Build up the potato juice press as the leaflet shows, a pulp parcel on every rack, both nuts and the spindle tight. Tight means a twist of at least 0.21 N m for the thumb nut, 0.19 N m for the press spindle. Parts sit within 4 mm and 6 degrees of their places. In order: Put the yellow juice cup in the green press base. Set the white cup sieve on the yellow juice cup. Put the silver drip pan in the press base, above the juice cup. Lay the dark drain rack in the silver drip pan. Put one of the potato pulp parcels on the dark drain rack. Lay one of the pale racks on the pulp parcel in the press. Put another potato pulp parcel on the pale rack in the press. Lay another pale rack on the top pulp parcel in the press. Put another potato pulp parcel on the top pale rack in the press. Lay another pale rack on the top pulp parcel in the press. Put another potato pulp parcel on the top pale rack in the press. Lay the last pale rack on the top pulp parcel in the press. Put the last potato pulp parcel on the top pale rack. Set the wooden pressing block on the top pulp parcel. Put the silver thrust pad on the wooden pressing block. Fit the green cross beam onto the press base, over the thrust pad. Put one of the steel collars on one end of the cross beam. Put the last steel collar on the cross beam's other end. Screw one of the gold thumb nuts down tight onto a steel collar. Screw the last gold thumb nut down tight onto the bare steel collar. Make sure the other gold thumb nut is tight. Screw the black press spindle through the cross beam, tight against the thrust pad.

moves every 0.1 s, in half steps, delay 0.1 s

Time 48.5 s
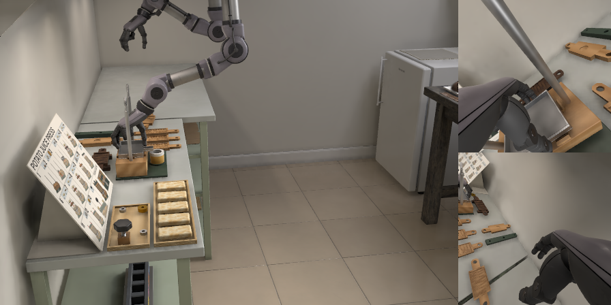C522 R396606835500600500416500446068t515505624i524588625m505588626r489540566l473537559e487592845 L411668693500600498599500513079t515500625i525406626m505406625r488457555l472460551e505590722

R498528541504526502500 Lt500501500i500499500m500499500
R496532548504530502500
R497536552506534501500 Li500499500m500499500
R497536552506534501500 Lt500500501i500499500m500499500
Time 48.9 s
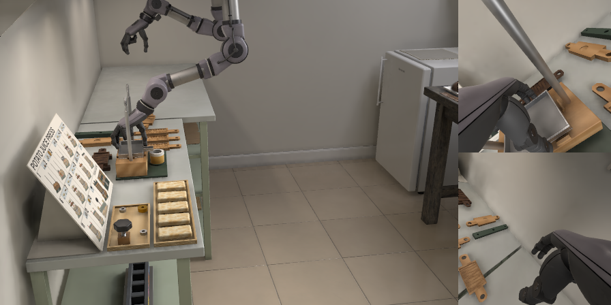C522 R396613844500600502407501464068t515505624i524588625m505588626r489540566l473537559e492591851 L410668693500600498599500513083t515503624i525405626m505405625r488457555l472460551e505590722

R498536551504534502500 Lt500501500i500498500m500498500
R497534552505534504500 L501496502i500501500m500502500r501503511l501502509
R496532548507532502500 L508474504t500502500i500505500m500506500
R496530545506530501500 L522452509t500502500i499508500m500509500
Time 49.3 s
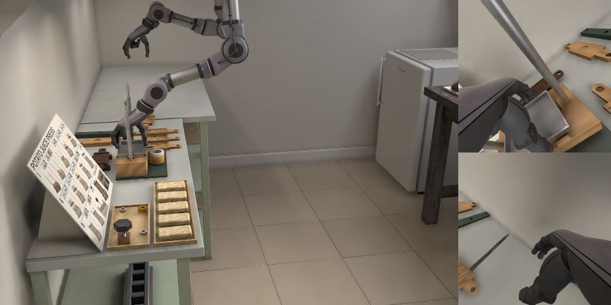C522 R395620855500600505401500488068t515505624i524588625m505588626r489540566l473537559e497590857 L411667694500600498599500513084t515504625i525404626m505404625r489460561l473462556e505590722

R499524536503524500500 L551454524i499510500m500499500
R501518524503516500500 L579470538503500500500t500494501i500501500m500502500
R501510512 L593480548t501480501i500505500m500508499r500500497l500500498
L591482544t500499500i500502500m500504500r500500499l500500499
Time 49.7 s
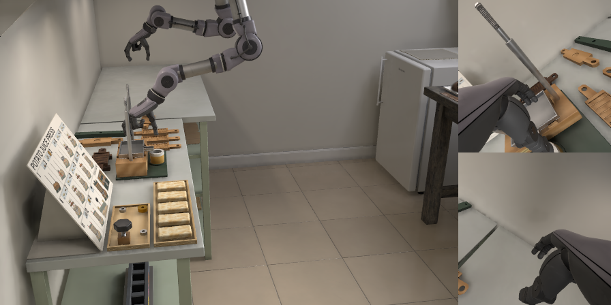C522 R394624862501600507400500503068t515505624i524588625m505588626r489540566l473537559e498589860 L422659699500600499599500513076t515502625i524412626m505409625r489460566l473462560e518588724

L574486539t500502499i500504500m500504501r500500501l500500501
L553490528503502500500t500503499m500502501l500500501
L526494515t500494499m500502500r500500501
L508498504t500492499
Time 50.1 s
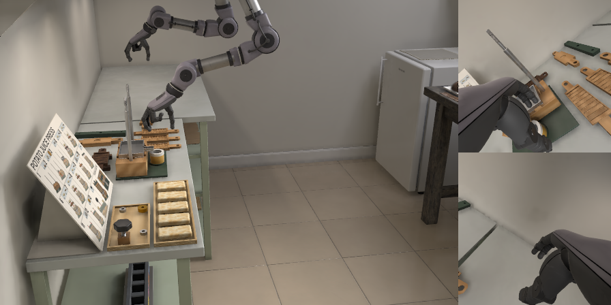C522 R394625862500600508400500503068t515505624i524588625m505588626r489540566l473537559e498589860 L436656707500600500599500513066t515498625i524416626m505416626r489460566l473462560e534583729

Lt500491500i500506499m500506498r500500499l500500499
Lt500501500i500500499m500500499r500500499l500501500
Lt499500500i500498500m500499500r500500501l500500501
Lt500500499m500497501r500500501l500500501
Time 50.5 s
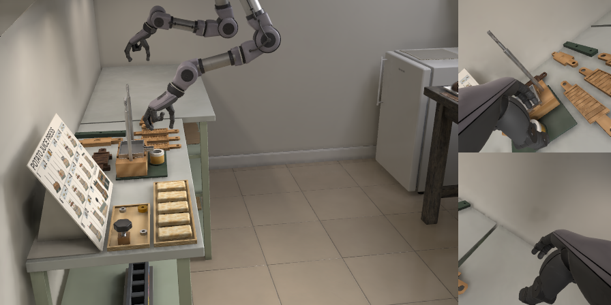C522 R394625862500600508400500503068t515505624i524588625m505588626r489540566l473537559e498589860 L437656707500600500599500512058t515491625i524418625m505418624r489460565l473463559e535582729

R500500503 Lt500499500
L498500501
hold
hold
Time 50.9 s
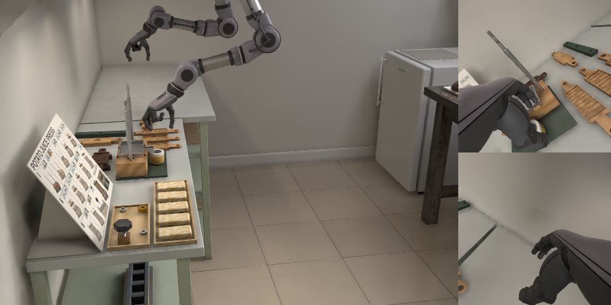C522 R394625862500600508400500503068t515505624i524588625m505588626r489540566l473537559e498589861 L436656707500600500599500512059t515491625i524416625m505416625r489460566l473463560e535582729

hold
B501502502
B502508509
B504518520
B507528530
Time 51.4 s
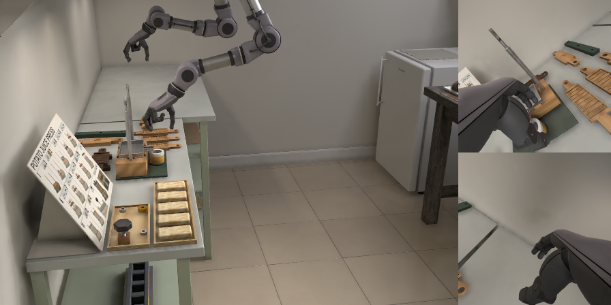C522 R393624859500600508400500501068t515505624i524588625m505588626r489540566l473537559e497589860 L438656704500600500599500514059t515491625i524416625m505416625r489460566l473463560e535582729

B509538540
L499498496 B510545548
B511552557
B512559565
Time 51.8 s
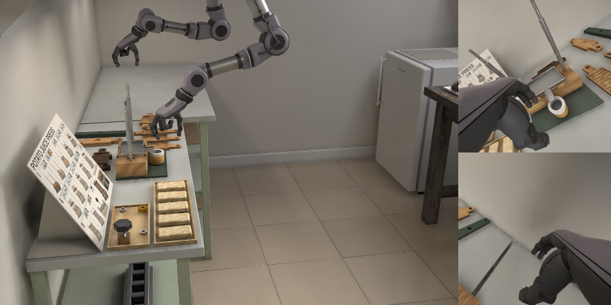C522 R385624829499600508401500489068t515505624i524588625m505588626r489540566l473537559e489589844 L448656681500600500597500526059t515491625i524416625m505416625r489460566l473463560e541582718

B513563569
B514568574
B514570575
B513570575
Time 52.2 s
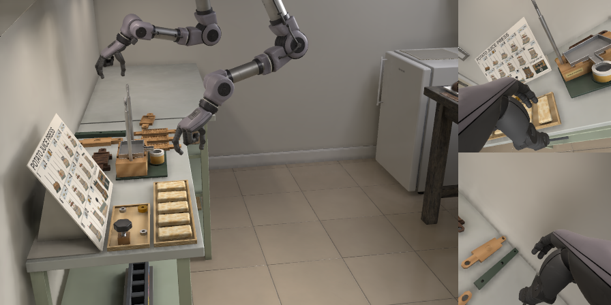C522 R379625776498600508405500469068t515505624i524588625m505588626r489540566l473537559e478589815 L471656645500600500589500545059t515491625i524416625m505416625r489460566l473463560e554582702

B513569575
B513568574
B513564569
B512559564
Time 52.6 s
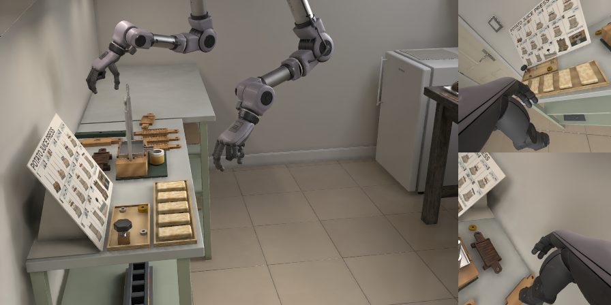C522 R385625722496600507414500449068t515505624i524588625m505588626r489540566l473537559e474589780 L504655613500600500577500563059t515491625i524416625m505416625r489460566l473463560e573582686

B511553558
B510546550
B509537541
B507528531
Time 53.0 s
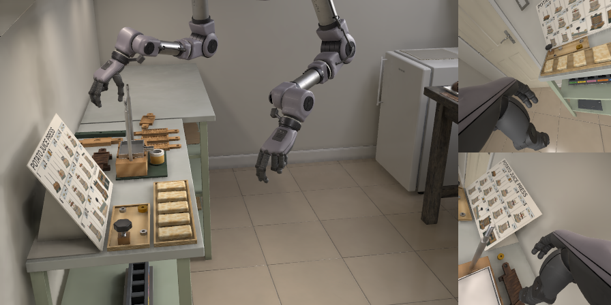C522 R398625682495600506423500436068t515505624i524588625m505588626r489540566l473537559e476589753 L533655594500600500566500575059t515491625i524416625m505416625r489460566l473463560e589582677

B505519522
B502510511
hold
hold
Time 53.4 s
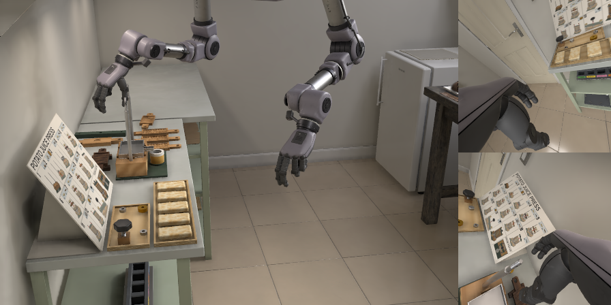C522 R403625670495600506427500432068t515505624i524588625m505588626r489540566l473537559e478589742 L543656589500600500562500579059t515491625i524416625m505416625r489460566l473463560e596582675

hold
hold
hold
hold
R479512518501508502500
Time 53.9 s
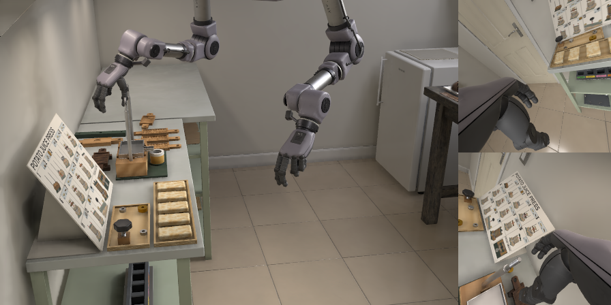C522 R403625671495600506427500432068t515505624i524588625m505588626r489540566l473537559e478589743 L542656590500600500562500579059t515491625i524416625m505416625r489460566l473463560e596582675

R458526537501518502500
R440536553504526502500
R435544556504530502500
R436556555502534503500
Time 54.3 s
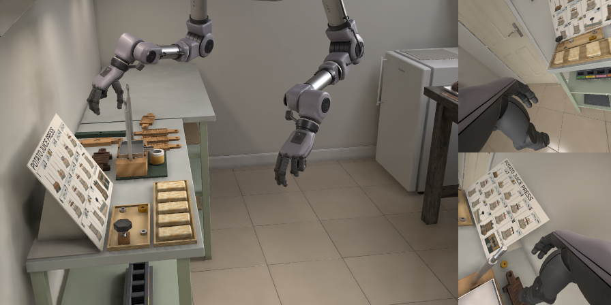C522 R396629677495600508420501440068t515505624i524588625m505588626r489540566l473537559e471587749 L542656590500600500562500579059t515491625i524416625m505416625r489460566l473463560e596582675

R444566549502534503500
R458578537505534504500
R469588526505534504500
R484596515504534502500
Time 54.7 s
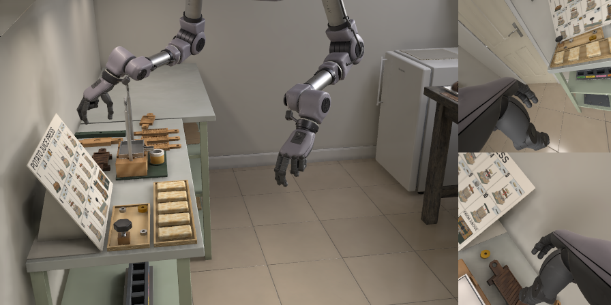C522 R384643687496599511408501461068t515505624i524588625m505588626r489540566l473537559e464586750 L542656590500600500562500579059t515491625i524416625m505416625r489460566l473463560e596582675

R494594505504530502500
R500580500504524502500
R502556496502516503500
R502530496501508502500
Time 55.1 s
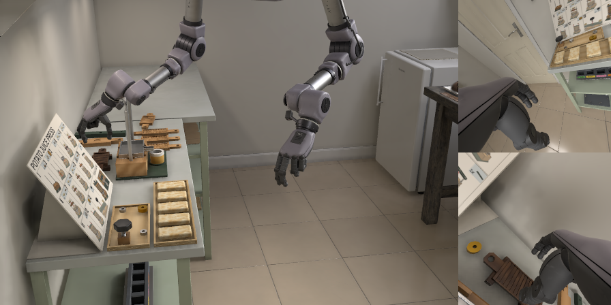C522 R381661690498599515402501482068t515505624i524588625m505588626r489540566l473537559e465590739 L542656590500600500562500579059t515491625i524416625m505416625r489460566l473463560e596582675

hold
hold
hold
R501526502
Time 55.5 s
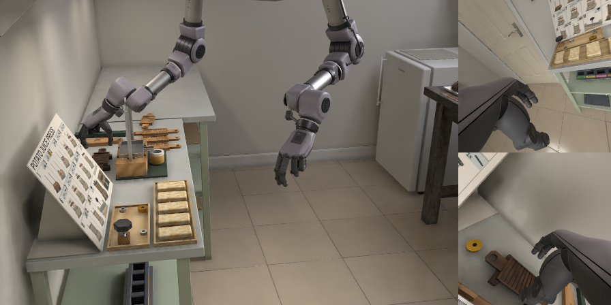C522 R382665689498599515401500485068t515505624i524588625m505588626r489540566l473537559e465590736 L542656590500600500562500579059t515491625i524416625m505416625r489460566l473463560e596582675

R501552502500502500500
R501562502
R502554499
R500542500
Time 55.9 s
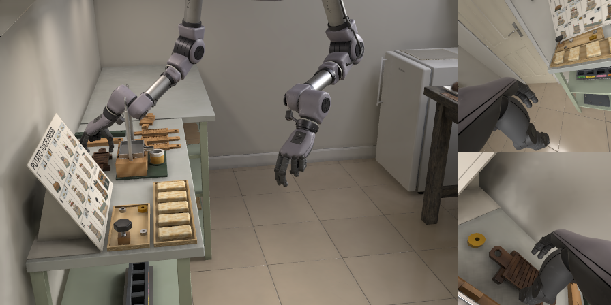C522 R382674690498599516401500486068t515505624i524588625m505588626r489540566l473537559e464591732 L542656590500600500562500579059t515491625i524416625m505416625r489460566l473463560e596582675

R500530500t500503500i500498500m500498500
R498518501t500506500i499495500m500495500
R500508500t500509500i499491500m500492500
Rt500510500i499490500m500490500
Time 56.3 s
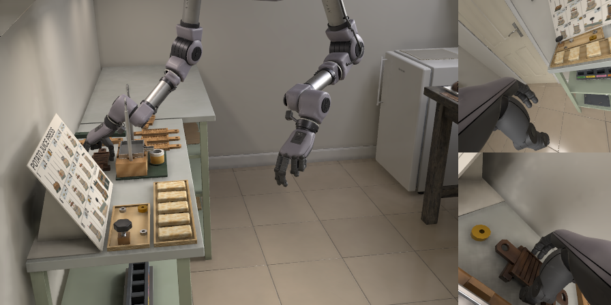C522 R382681689498599516401500486063t515508624i524586625m505586626r489540566l473537559e462591728 L542656590500600500562500579059t515491625i524416625m505416625r489460566l473463560e596582675

R500500500t501503500i500499500m500499499
Rt501514498i500495499m500495498r500500498l500501498
Rt502527495i499490499m500490497r500500497l500500497
Rt502531493i499485498m500486496r500500497
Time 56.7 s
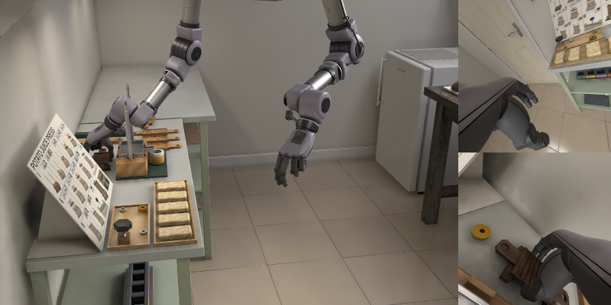C522 R382681689498599515401500486055t515512624i524582625m505582625r489540565l473538559e462591728 L542656590500600500562500579059t515491625i524416625m505416625r489460566l473463560e596582675

Rt502529494r500500497l500500498
Rt503531493i499482498m500482496r500500497l500500498
R498498501r500500497l500500498
Rt503532492r500501497l500500498
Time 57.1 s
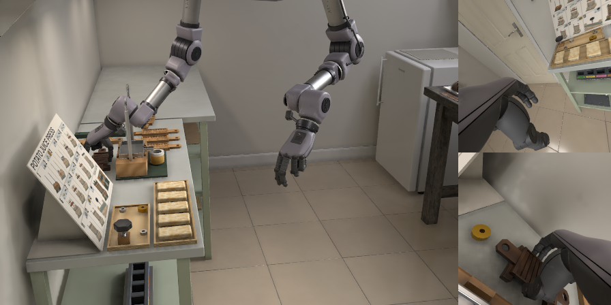C522 R382681689498599515401500486052t514514624i524581625m505581625r489540561l473538556e462591728 L542656590500600500562500579059t515491625i524416625m505416625r489460566l473463560e596582675

hold
Rm500484496r500501498l500501498
hold
R500484500
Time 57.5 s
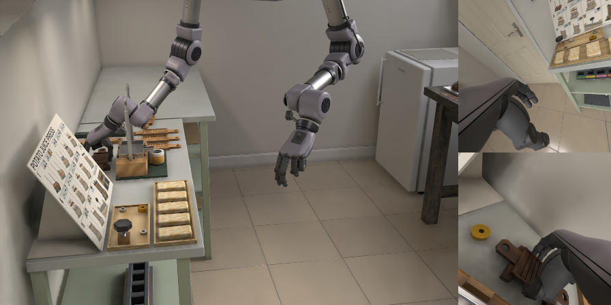C522 R382681690498599515401500486052t514514624i524581625m505581625r488541558l473538553e462591728 L542656590500600500562500579059t515491625i524416625m505416625r489460566l473463560e596582675

R500454500t504532492r500501499l500501499
R498426501
R496410501
R494398499r500501499l500501499
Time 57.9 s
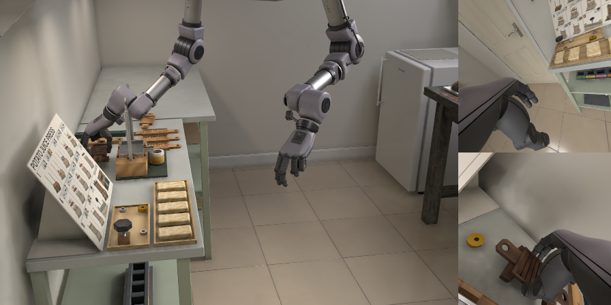C522 R381670690498599515401500486052t515514624i524581625m505581625r488542556l472539552e464591733 L542656590500600500562500579059t515491625i524416625m505416625r489460566l473463560e596582675

R492396499
R488396501
R488398501
R487396500
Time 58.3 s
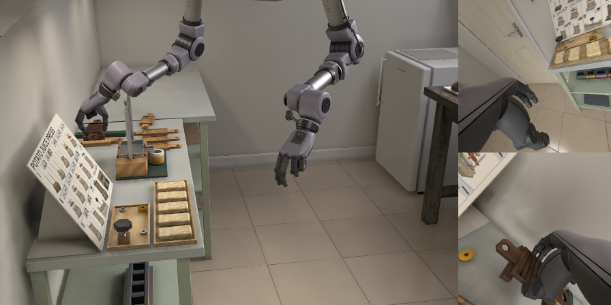C522 R380648690498599515401500486052t515514624i524581626m505581625r488543556l472540551e464589741 L542656590500600500562500579059t515491625i524416625m505416625r489460566l473463560e596582675

R487398500
R486396501
R486396501
R487396500
